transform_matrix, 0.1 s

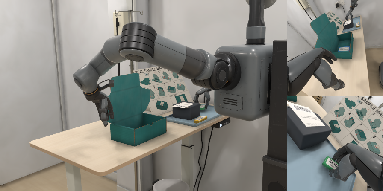R 657 -422 917, -1 1 -100, 86 50 0, 28, tips 17 23 123, 25 68 125, 6 68 125, -14 68 121. L 466 373 1038, -13 -13 -98, -73 68 1, 70, tips 17 -3 124, 28 -90 125, 6 -90 125, -16 -90 121. Base. Camera -587 1022 1392, 76 -61 -21, -63 -78 -3
right matrix: -0.502 0.865 -0.007 0.657 0.865 0.502 0.011 -0.422 0.013 0.000 -1.000 0.917; gripper: 0.028; thumb: 0.017 0.023 0.123; index: 0.025 0.068 0.125; middle: 0.006 0.068 0.125; ring: -0.014 0.068 0.121
left matrix: -0.669 -0.733 -0.125 0.466 -0.722 0.681 -0.126 0.373 0.178 0.006 -0.984 1.038; gripper: 0.070; thumb: 0.017 -0.003 0.124; index: 0.028 -0.090 0.125; middle: 0.006 -0.090 0.125; ring: -0.016 -0.090 0.121
base: 0.000 0.000 0.000

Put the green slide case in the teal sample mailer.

right matrix: -0.509 0.861 -0.006 0.657 0.861 0.509 0.011 -0.420 0.012 0.000 -1.000 0.965; gripper: 0.013; thumb: 0.019 0.047 0.117; index: 0.024 0.054 0.121; middle: 0.006 0.060 0.122; ring: -0.014 0.066 0.120
left matrix: -0.669 -0.733 -0.124 0.466 -0.722 0.681 -0.127 0.373 0.177 0.004 -0.984 1.038; gripper: 0.071; thumb: 0.017 -0.004 0.123; index: 0.027 -0.090 0.125
